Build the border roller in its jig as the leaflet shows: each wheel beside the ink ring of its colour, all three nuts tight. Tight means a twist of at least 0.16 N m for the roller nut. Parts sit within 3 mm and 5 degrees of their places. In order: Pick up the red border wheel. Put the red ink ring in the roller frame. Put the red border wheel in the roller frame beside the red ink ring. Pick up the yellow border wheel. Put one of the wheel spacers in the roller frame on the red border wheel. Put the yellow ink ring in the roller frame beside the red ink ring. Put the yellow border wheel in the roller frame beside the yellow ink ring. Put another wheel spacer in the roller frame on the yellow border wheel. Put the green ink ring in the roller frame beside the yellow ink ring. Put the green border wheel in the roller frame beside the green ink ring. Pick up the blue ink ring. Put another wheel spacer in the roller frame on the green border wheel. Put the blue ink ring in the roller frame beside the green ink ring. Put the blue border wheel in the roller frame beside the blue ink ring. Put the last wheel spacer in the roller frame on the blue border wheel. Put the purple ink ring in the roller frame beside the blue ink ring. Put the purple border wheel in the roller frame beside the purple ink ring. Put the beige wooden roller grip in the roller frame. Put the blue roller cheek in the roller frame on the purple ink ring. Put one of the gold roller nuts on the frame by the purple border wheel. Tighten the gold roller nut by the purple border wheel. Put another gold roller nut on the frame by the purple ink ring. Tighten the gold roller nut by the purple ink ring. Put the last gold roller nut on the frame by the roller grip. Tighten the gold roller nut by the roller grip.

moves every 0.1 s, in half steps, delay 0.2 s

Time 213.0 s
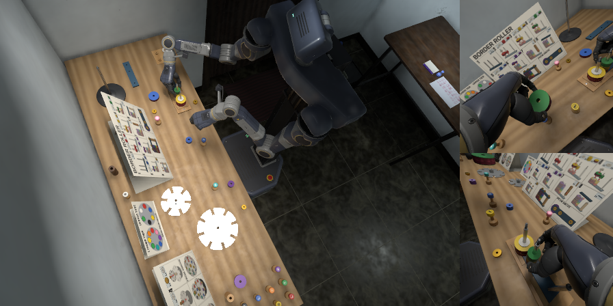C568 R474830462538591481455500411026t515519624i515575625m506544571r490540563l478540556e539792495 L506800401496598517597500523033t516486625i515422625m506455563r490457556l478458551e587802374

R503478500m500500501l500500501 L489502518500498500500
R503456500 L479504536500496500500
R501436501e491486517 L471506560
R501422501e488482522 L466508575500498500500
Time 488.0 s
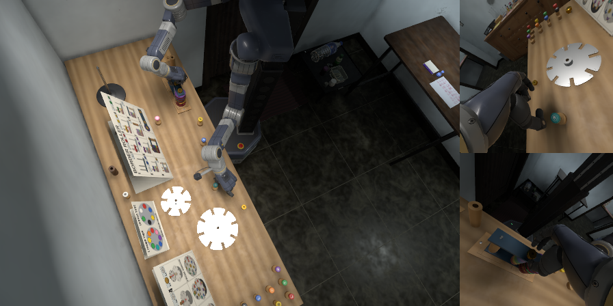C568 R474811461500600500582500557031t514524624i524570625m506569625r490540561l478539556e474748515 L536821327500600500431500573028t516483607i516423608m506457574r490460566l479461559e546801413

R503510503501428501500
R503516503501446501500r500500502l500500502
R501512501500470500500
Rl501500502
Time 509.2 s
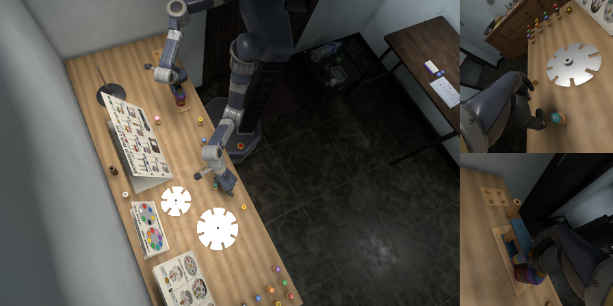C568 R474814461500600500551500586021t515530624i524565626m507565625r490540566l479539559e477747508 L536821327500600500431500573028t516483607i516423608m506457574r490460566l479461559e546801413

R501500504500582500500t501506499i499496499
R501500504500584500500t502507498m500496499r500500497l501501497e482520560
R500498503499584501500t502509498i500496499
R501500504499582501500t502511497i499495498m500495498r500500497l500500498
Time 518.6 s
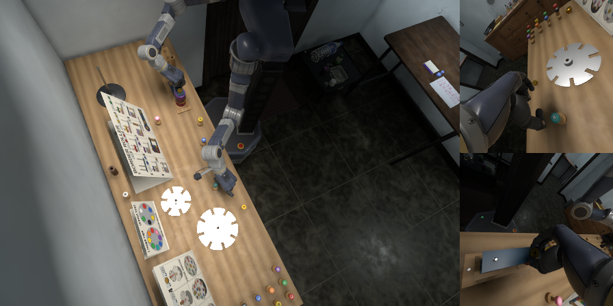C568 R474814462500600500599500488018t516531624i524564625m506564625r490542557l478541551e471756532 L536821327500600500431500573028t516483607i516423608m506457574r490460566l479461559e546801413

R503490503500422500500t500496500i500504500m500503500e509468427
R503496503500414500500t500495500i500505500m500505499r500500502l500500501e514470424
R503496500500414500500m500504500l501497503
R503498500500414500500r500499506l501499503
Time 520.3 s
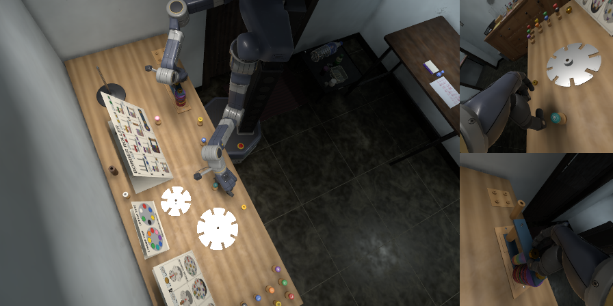C568 R474814461500600500538500593026t515526624i523567625m506567625r490540566l478539559e477746507 L536821327500600500431500573028t516483607i516423608m506457574r490460566l479461559e546801413

R501498501500506500500t500503500i500495500m500495500
R501498501499508501500t500505500i500493500m500494500
R503500500499520501500t500505499i500497499m500500499
R501500501500538500500i500496499m500497498
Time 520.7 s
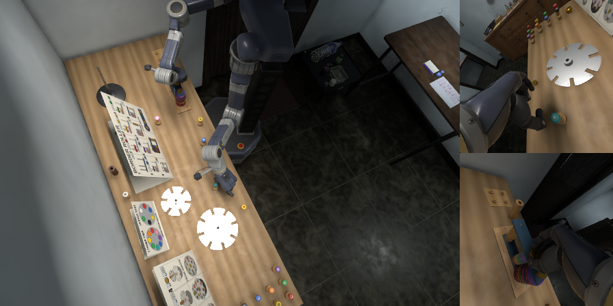C568 R474814461500600500543500590020t515529625i524563626m506563626r490540566l478539559e477747507 L536821327500600500431500573028t516483607i516423608m506457574r490460566l479461559e546801413

R500500503500560500500t501510497i499494498m500494497r500500497l501501498e492506515
R501498501500576500500i499494498m500492497l501501497
R501498501500582500500
R503498503497584500500r500500497l501500498
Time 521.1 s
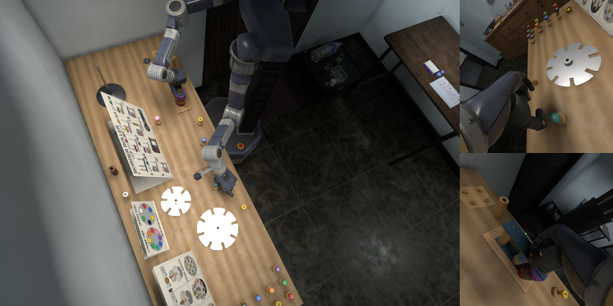C568 R474814461500600500571500570017t515531624i524562626m506564626r491540564l479539558e476748510 L536821327500600500431500573028t516483607i516423608m506457574r490460566l479461559e546801413

R501498501497584500500l500500498e482522571
R501498501500582500500r499500497l500500498
R501498501500570500500
R503498503499552499500r500500497l500501498
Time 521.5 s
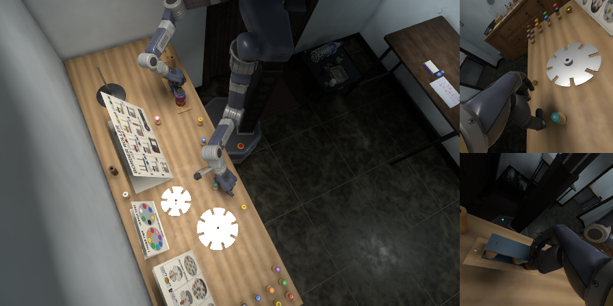C568 R473814461500600500599500513017t516530624i524561625m507563625r491540561l479539555e472753523 L536821327500600500431500573028t516483607i516423608m506457574r490460566l479461559e546801413

R503498503499528499500
R501498501500510500500
Rr500501498l500501498
hold
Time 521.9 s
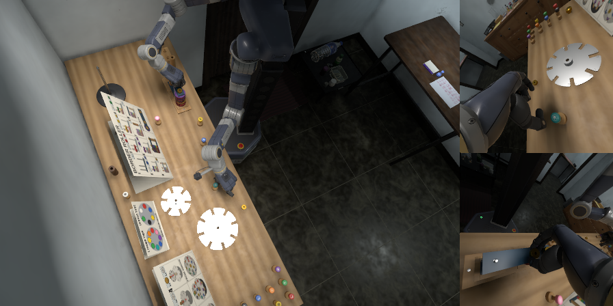C568 R474814462500600500598500480017t516530624i524561625m507563625r490540558l479540553e472758534 L536821327500600500431500573028t516483607i516423608m506457574r490460566l479461559e546801413

Rt501507498i499497499m500496498
R503498503500496500500t500502500i500499500m500498500r500500501l500500501
R501496501500492500500t500499500i500501500m500501500r500499501e498488491
R501490501499478501500t500498500i500502500m500502500
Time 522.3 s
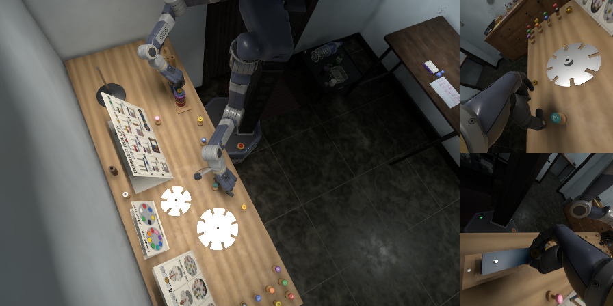C568 R474814461500600500598500480017t516530624i524561625m507563625r490541557l478541551e472758534 L536821327500600500431500573028t516483607i516423608m506457574r490460566l479461559e546801413

R501486501499462501500t500497500i500503500m500503500l500499501
R501488501500440500500t500496500i500504500m500504500
R501492501501422501500t500496500i500506500m500505500r500500503l500500502e510468423
R504496502501414501500i499506499r500499504l500500502e514468421
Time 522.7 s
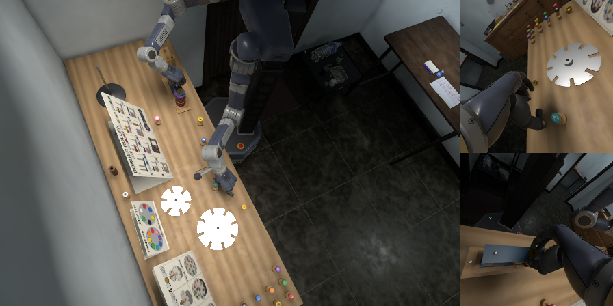C568 R473812461500600499599500511025t516527624i524566626m507567626r490540558l478540553e472753526 L536821327500600500431500573028t516483607i516423608m506457574r490460566l479461559e546801413

R504498502500412500500t499498500i499503500l501499505
R503500503500414500500r499501504
R503502503501416501500i500499500r500501504l501499504e517480454
R503510503501428501500
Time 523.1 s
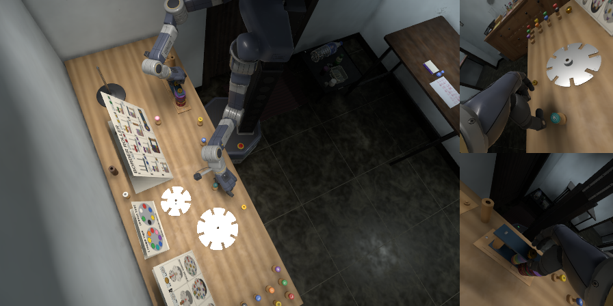C568 R474812461500600499577500564032t515524624i523571625m507570626r490539562l478540556e474749514 L536821327500600500431500573028t516483607i516423608m506457574r490460566l479461559e546801413

R503516500500446500500r500500502
R503512500500470500500
hold
hold
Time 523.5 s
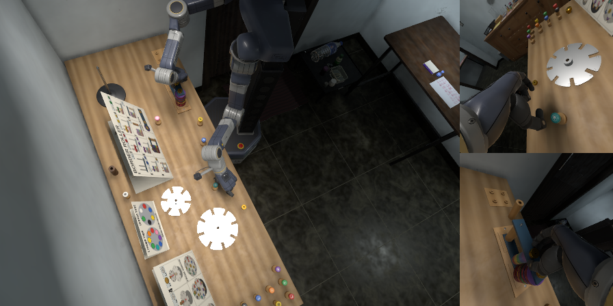C568 R474815461500600500537500593032t515524624i523570625m507570626r490540565l479539559e477746507 L536821327500600500431500573028t516483607i516423608m506457574r490460566l479461559e546801413

R503498503500502500500t500505500i500496500m500495500
R501498501500504500500m500494500
R501498501499506501500t500505500i500495500m500494499
R503500500499506501500t500505500i500495500
R501500501500506500500t500504500i500495500m500499499
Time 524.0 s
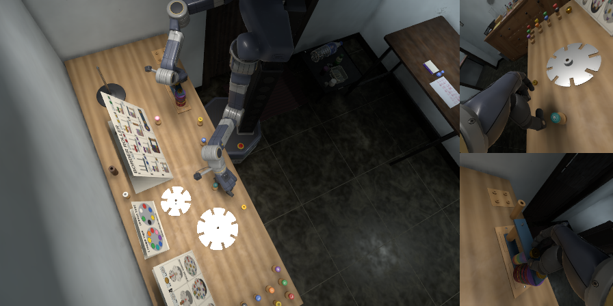C568 R474814461500600500538500592024t515528625i523566625m507566626r490540566l479539559e477746507 L536821327500600500431500573028t516483607i516423608m506457574r490460566l479461559e546801413

R500498500500508500500t500504500i500499500
R500498500500522500500t500502499i500499499m500498499
R501498501500538500500t501506498i499496499m499494498r500500499l500500499e498504510
R500498503499558499500t501509497i499493498m499492497r500500497l500500497
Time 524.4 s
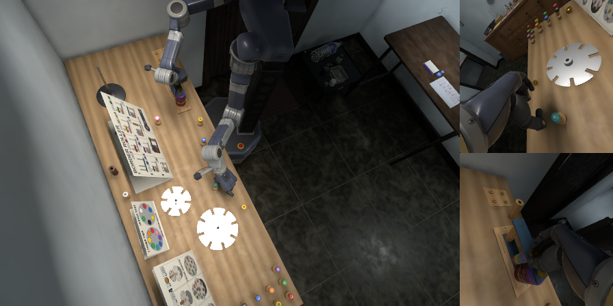C568 R473814461500600500544500590020t515531625i524564626m507567626r490540566l479539559e477747507 L536821327500600500431500573028t516483607i516423608m507457574r490460566l479461559e546801413

R501498501497576500500m499493498l501500497e486512535
R503498503500584500500m500494498r500500497
R503498503500584500500r500500497l501501498
R501498501500584500500t501509497l500500498e483522567
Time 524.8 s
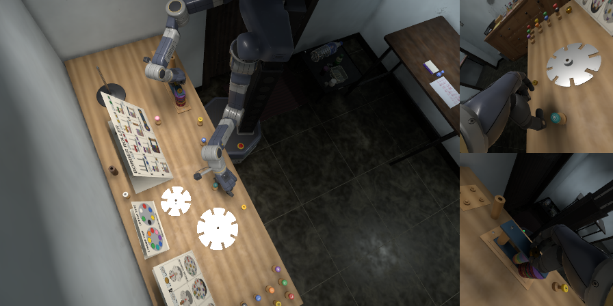C568 R473814461500600500582500558017t515532624i524563625m506565625r490540563l479539557e475750514 L536821327500600500431500573028t516483607i516423608m506457574r490460566l479461559e546801413

R501498501499582499500r500500497l500500498
R501498501497568500500l500500498
R501498501500552500500r500501497l500501498
R503498500500530500500
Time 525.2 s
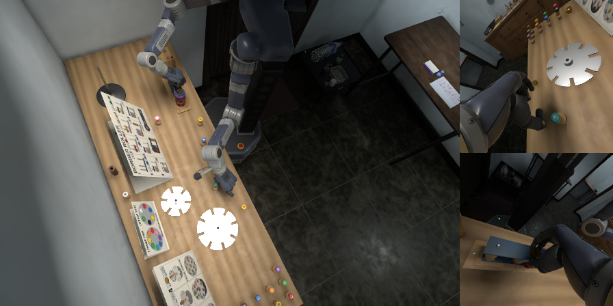C568 R473815461500600500600500499017t515532624i524563625m506564625r490540560l479539554e472756530 L536821327500600500431500573028t516483607i516423608m506457574r490460566l479461559e546801413

hold
Rt501510497i498493498r500501499l500501499
Rt501512497m500495498
Rt500510497i499494498
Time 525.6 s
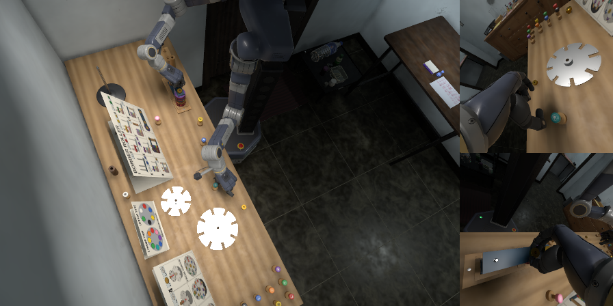C568 R473814461500600500598500480017t515532624i524563625m506564625r490541557l479540552e472758534 L536821327500600500431500573028t516483607i516423608m506457574r490460566l479461559e546801413

R501498501500498500500t500503499i500498499m500499499
R501498501500492500500t500499500i500501500m500501500r500499500l500499501e498488491
R501490501500476500500t500498500i500503500m500502500
R501484501500460500500t500497500i500503500m500503500
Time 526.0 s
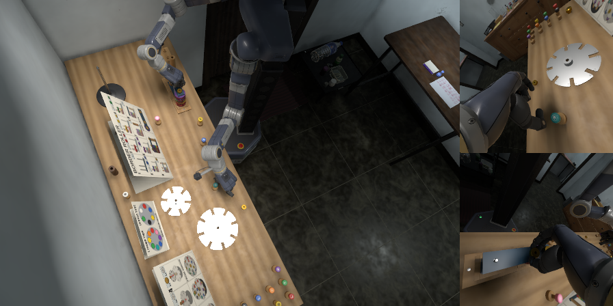C568 R473814461500600500598500481018t516531624i524563625m506564625r490542557l478541552e471757533 L536821327500600500431500573028t516483607i516423608m506457574r490460566l479461559e546801413

R503486503500440503500t500495500i500504500m500504500
R501492504500422503500t500495500i499504500m500505500r500499502l500500502
R503496503500414500500t500496500i499503500m500502500r500500506e514468424
R503498503500412500500r500500505l501499505
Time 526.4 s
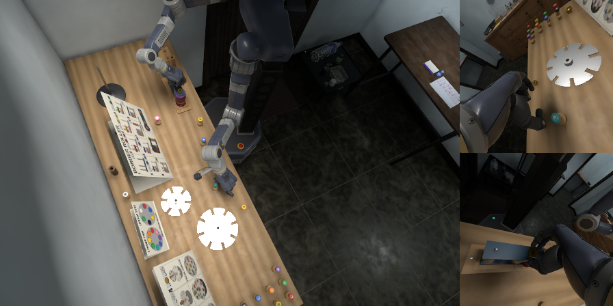C568 R473812461500600499599500510024t516528624i525567625m506568625r491541557l478540553e472753525 L536821327500600500431500573028t516483607i516423608m506457574r490460566l479461559e546801413

R503498503501414501500r500499504
R504502502501416501500t500499500r500500502l501499504
R503510503501428501500r500500502e513482464
R503514503500446500500e508488476
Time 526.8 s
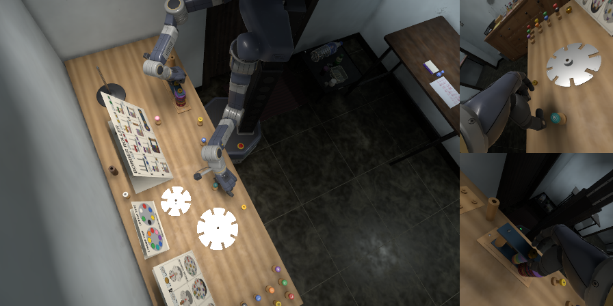C568 R473812461500600499566501575031t515525624i524570625m506570625r491539563l479539557e476747509 L536821327500600500431500573028t516483607i516423608m506457574r490460566l479461559e546801413

R501510501500470500500r499500502l500500501
hold
hold
hold
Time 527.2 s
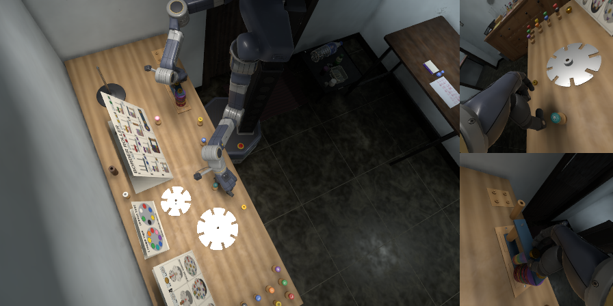C568 R473814461500600500537500593031t515524624i524570625m506570625r490540565l479539559e477745507 L536821327500600500431500573028t516483607i516423608m506457574r490460566l479461559e546801413

hold
hold
R504500502
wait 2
R503498503
hold
Rt500503500i500496500m500497500
R503498503500502500500i500495500m500496500
R503500503500504500500t500503500m500496500
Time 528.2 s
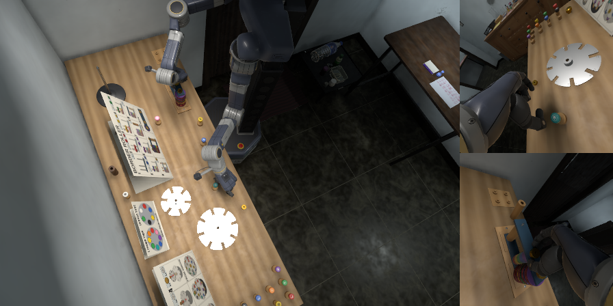C568 R474814461500600500537500593030t515524624i524570625m506569625r490540566l479539560e477746507 L536821327500600500431500573028t516483607i516423608m506457574r490460566l479461559e546801413

R503500503500504500500t500503500i500495500m500496500
R504500502500506500500i500495500m500496500
R504500502500506500500t499503500i500495500m500496500
R501498501499508501500t499503500i500500499m500495500
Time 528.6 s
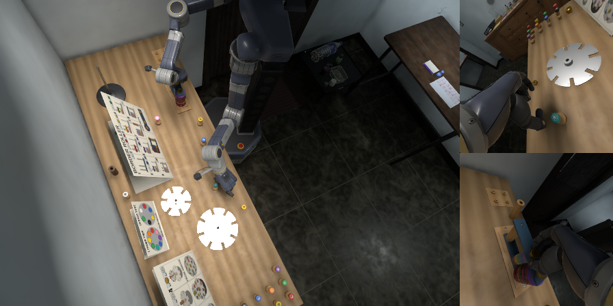C568 R474814461500600500539500592022t516528624i524564625m506565625r490540566l479539560e477746507 L536821327500600500431500573028t516483607i516423608m506457574r490460566l479461559e546801413

R501498501499520501500t500501500i500498499m500499500
R501500501500538500500t501507498i499495498m500497498r500501498l500500498
R501500501500560500500t501509498i499494499m500496498r500500497l501500497
R501498501499576499500e487514533
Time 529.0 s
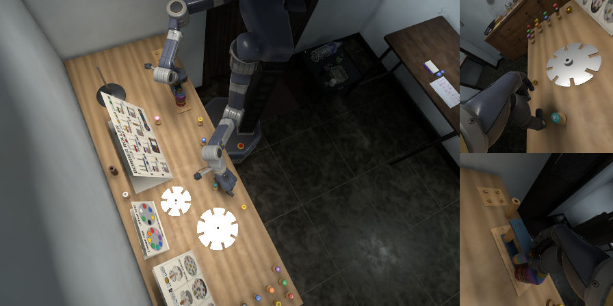C568 R474815461500600500555500583019t515529624i524563625m506563626r490540565l479539559e477747508 L536821327500600500431500573028t516483607i516423608m506457574r490460566l479461559e546801413

R501498501499582499500i499494499m500494498r500500497l501501497
R501498501500584500500r500500497
R503500503499584501500t502507498l500500498e483524570
R503500503499580501500t502508498r500501497l500500498
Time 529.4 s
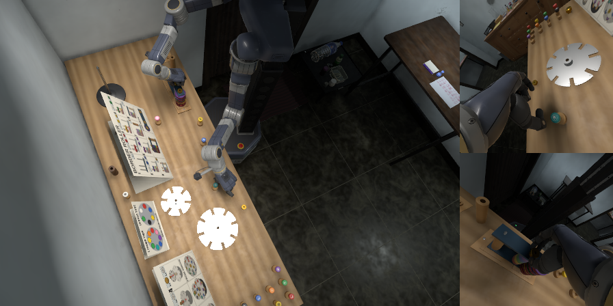C568 R474814461500600500590500544018t515530624i524562625m506563625r490540562l479540556e474750515 L536821327500600500431500573028t516483607i516423608m506457574r490460566l479461559e546801413

R503498503499570499500
R501498501499554499500r500501497l500501498e495518554
R501498501500530500500l500501498
Ri499496499r500501498
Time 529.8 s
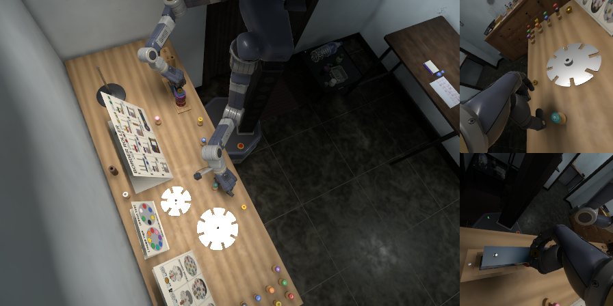C568 R474815461500600500599500484017t516530624i524561625m506563625r490541558l478540553e471757533 L536821327500600500431500573028t516483607i516423608m506457574r490460566l479461559e546801413

Rl500501498
hold
Rt501507498m500496498r500501499
R501500501500498500500t500502500i500499500m500499500r499500500l500500501
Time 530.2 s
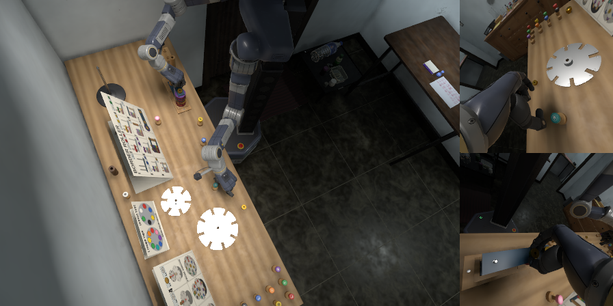C568 R474814461500600500598500480018t516530624i524561625m506563625r490542557l478541551e471757534 L536821327500600500431500573028t516483607i516423608m507457574r490460566l479461559e546801413

R501498501500492500500t500499500i500501500m500501500r500500501
R500492503499478501500t500498500i500502500m500502500r500499501l500499501
R500486503499460501500t500497500i500503500m500503500
R501486501500438500500t500495500i500504500m500504500
R503490500500422500500i500507500m500505500r500500503l500500502e510466423
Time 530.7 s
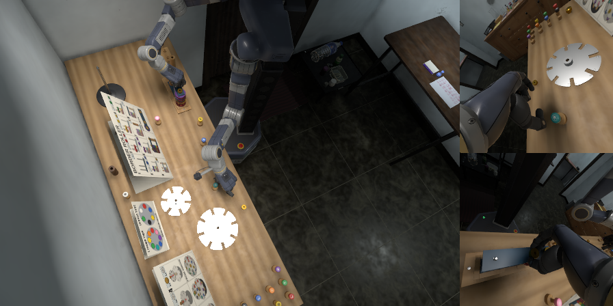C568 R474813461500600500600500492022t516528624i524564626m507565626r490541557l478541552e471755530 L536821327500600500431500573028t516483607i516423608m506457574r490460566l479461559e546801413

R503496500501416501500t499497500r500500504l501500503e516466423
R503498500501414501500i499503500r500499503l501499503
R504500502500414500500r500500502l501498503
R503502503500416500500r500500502l501499503e516480455
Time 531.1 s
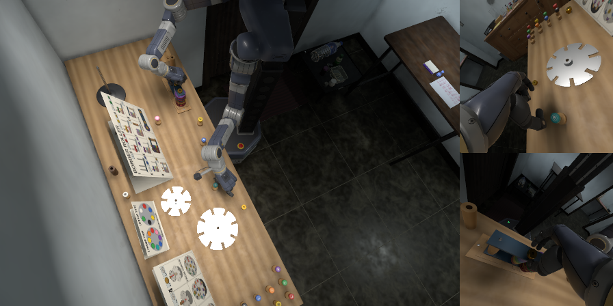C568 R474812461500600500587500550032t516524624i524571626m507570626r490541560l478540554e474749514 L536821327500600500431500573028t516483607i516423608m506457574r490460566l479461559e546801414

R503508503501428501500r500500502l501499503
R501514501501446501500r500500502
R503512500500470500500r500500502l500500502
R503504503r500500502
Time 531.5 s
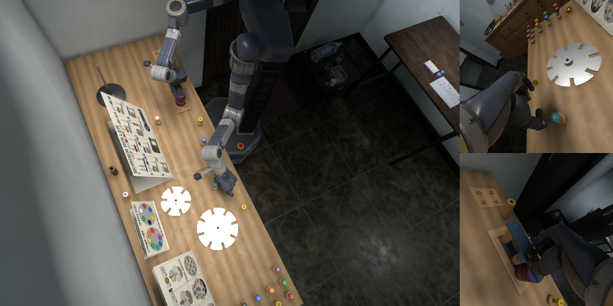C568 R474813461500600500544500590032t515523624i523571626m507570626r490541563l479539558e477746507 L536821327500600500431500573028t516483607i516423608m506457574r490460566l479461559e546801413

Rr500500502
hold
hold
Rt500504500i500494500m500495500
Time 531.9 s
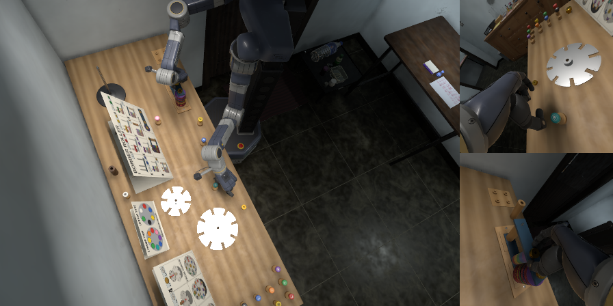C568 R474814461500600500537500593032t515523624i523571626m507570626r490540565l479539559e477746507 L536821327500600500431500573028t516483607i516423608m506457574r490460566l479461559e546801413

R503500503500504500500t500505500m500494500
R503500503500506500500i500493500m500494500
R503498503499506501500t500504500i500493499m500494499
R501498501499506501500t500504500i500493499m500494499
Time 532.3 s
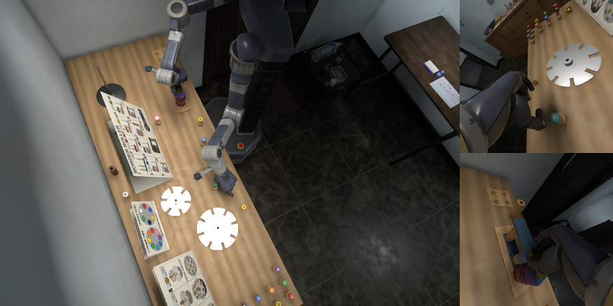C568 R474815461500600500539500592024t515527624i523566626m507566626r490541566l479539559e477747507 L536821327500600500431500573028t516483607i516423608m506457574r490460566l479461559e546801413

R501500501500508500500t500504500i500498499m500499499
R501500501500520500500t500503499i500498499m499498499
R501498501500538500500t501508498i499496499m499495498r500500498l500501499
R501498501499560499500t501512496i499492498m499492497r500500497l501501497e492506518
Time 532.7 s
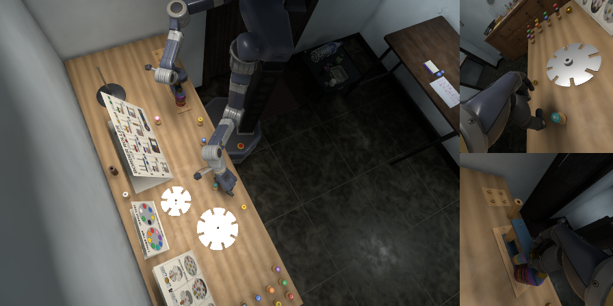C568 R474815461500600500547500588019t515530625i524562625m507564625r490540566l478539559e477747507 L536821327500600500431500573028t516483607i516423608m506457574r490460566l479461559e546801413

R501500501499576499500t502512496i498491497
R503498503500582500500r500500497l501501497
R503498503500584500500r500500497
R501498504499584501500l500500498e480522570
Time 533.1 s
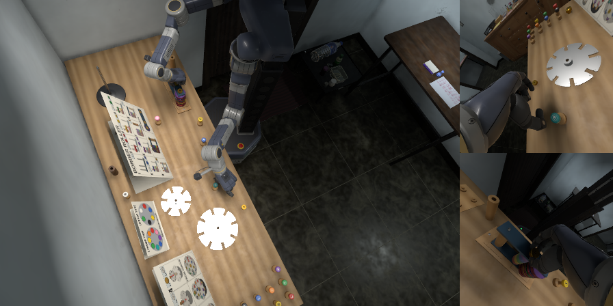C568 R474815461500600500586500551016t515531624i524561625m506562625r490540563l479540556e475751515 L536821327500600500431500573028t516483607i516423608m506457574r490460566l479461559e546801414

R501498504499580501500t501512497r500500497l500500498
R501498504500570500500
R500496503499554499500r500501497l500501498e496516552
R500498503499530499500
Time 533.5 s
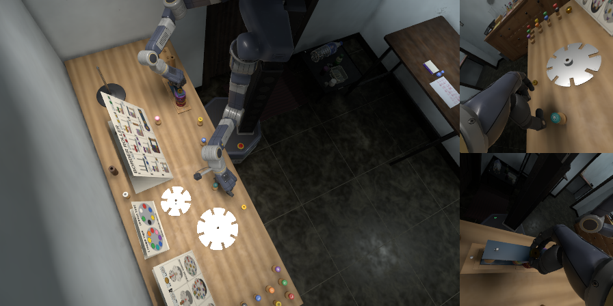C568 R474815461500600500600500493016t514530624i524561625m505562625r490540559l479540554e472756530 L536821327500600500431500573028t516483607i516423608m506457574r490460566l479461559e546801413

hold
Rr499501498l500501498
hold
hold
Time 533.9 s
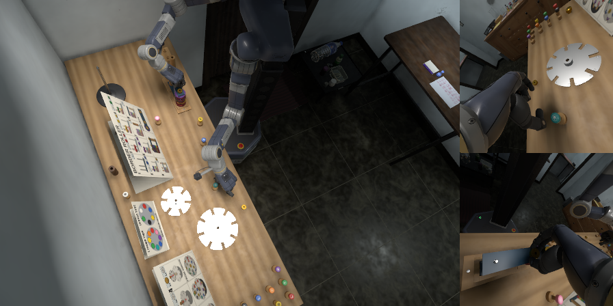C568 R474815461500600500598499480016t514531624i524561625m505562625r490541557l479541552e472757534 L536821327500600500431500573028t516483607i516423608m507457574r490460566l479461559e546801413

hold
hold
R500498503
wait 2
R501498504501498501500t502509497i499494498m501496498r500501500
R501496504501492501500t501503499i500498499m500498499
R500490503500478500500t500499500i500501500m500501500r500499500
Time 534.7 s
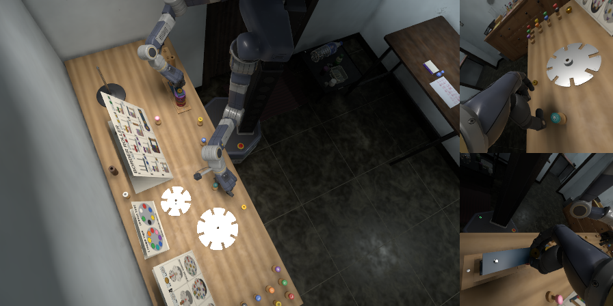C568 R474815461500600500598500480016t514531624i524561625m505562625r490542556l478542551e472757534 L536821327500600500431500573028t516483607i516423608m506457574r490460566l479461559e546801413

R500484503499462501500t499498500i500502500m499502500r500499500
R501484501499440501500t499496500i499503500m500503500
R503490500500422500500t500495500i500503500m500503500e509466424
R503496500501414501500t501495500i500505500m501505500r500499502l500498504e514466421
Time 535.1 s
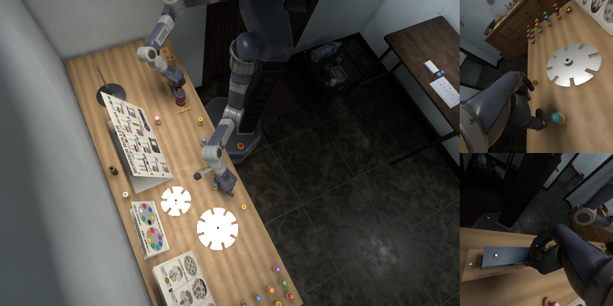C568 R473813462500600499600500503021t514529624i524564625m505565626r490541556l478542551e472754526 L536821327500600500431500573028t516483607i516423608m506457574r490460566l479461559e546801413

R503498500501412501500m501504500r500499506l500499503
R504500502500414500500i500503500r500499505l501498506
R504504502500416500500l500500503e516480455
R504510502500428500500r500501504l500500503
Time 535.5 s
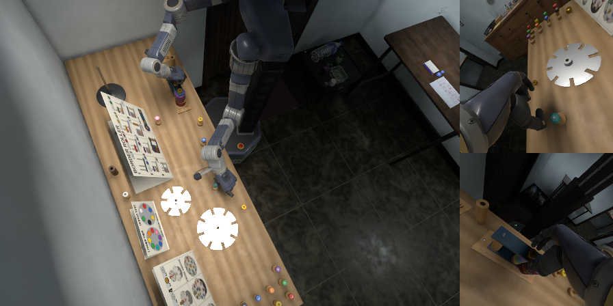C568 R473812461500600500577500564031t515524624i524569625m506570625r490540560l478541554e475748512 L536821327500600500431500573028t516483607i516423608m506457574r490460566l479461559e546801414

R503514503500446500500l500500502
R503512503501470501500
Rr500500502
Rt500500501l501500501
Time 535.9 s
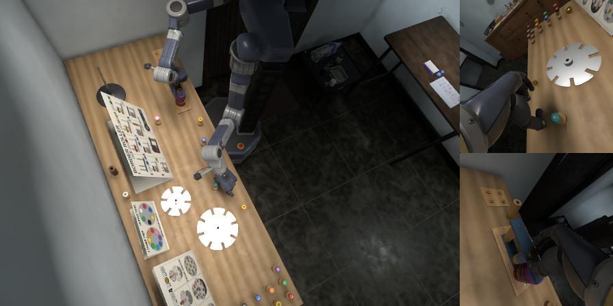C568 R474814461500600500538500593032t515524624i524570625m506570625r490541564l478540558e477746507 L536821327500600500431500573028t516483607i516423608m507457574r490460566l479461559e546801413

Rr500499501
hold
Rl500499501
hold
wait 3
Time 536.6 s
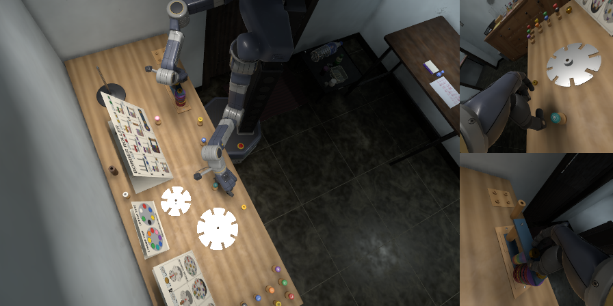C568 R474815461500600500537500593032t515524625i524570625m506570625r490540566l479539560e477746507 L536821327500600500431500573028t516483607i516423608m507457574r490460566l479461559e546801413

hold
R504500502500502500500t500506500i500495500m500495500
R504500502500504500500
R503498500499504499500t500506500i500495500m500495500
R501500501499506499500t500506500i500495500m500495500
R503500503500506500500t500506500i500497500m500495500
R503500503499508501500t500501500i499500500m500495500
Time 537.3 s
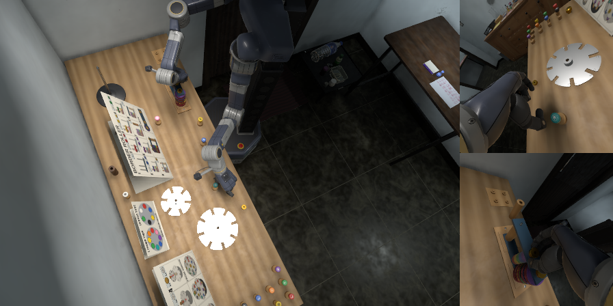C568 R474815461500600500539500592021t515529625i524565626m506565625r490540566l479539560e477747507 L536821327500600500431500573028t516483607i516423608m506457574r490460566l479461559e546801413

R500500503500520500500t501505498i499497499m500498499
R500500503500538500500t502511496i499494498m500497498r500500498l500500498
R500500503500560500500t503517495i499492498m500494497r500500497l501500497e494508520
R501500504500576500500t502512497i499494499m500495498
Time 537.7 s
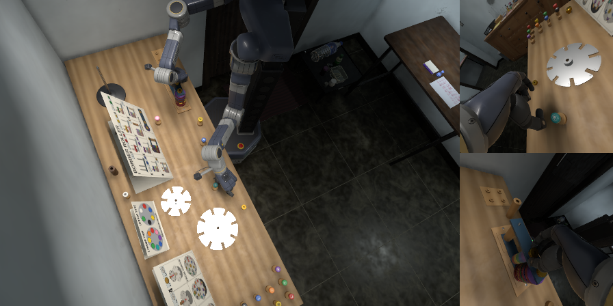C568 R474815461500600500551500586018t514530625i524564626m506563626r490540566l479539560e477748508 L536821327500600500431500573028t516483607i516423608m506457574r490460566l479461559e546801413

R501500504500582500500t503512497i499493499r500500497l501501497
R501500504500584500500t503514496i499493498m499494497r500500497e483522559
R501500504499584501500t503516495i499492497m499493497l501500498
R501500504499582501500r500500497l500500498
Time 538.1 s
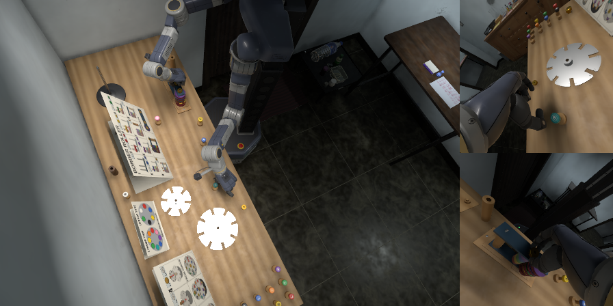C568 R474815461500600500590500544017t514531624i524563626m507563625r490540562l479539556e474752518 L536821327500600500431500573028t516483607i516423608m506457574r490460566l479461559e546801413

R501500504499570499500m500494498l500500498e492522570
R503498506499554499500t504515496r500501497l500500498
R504498504500530500500
R503498503500510500500t507515495l500501498
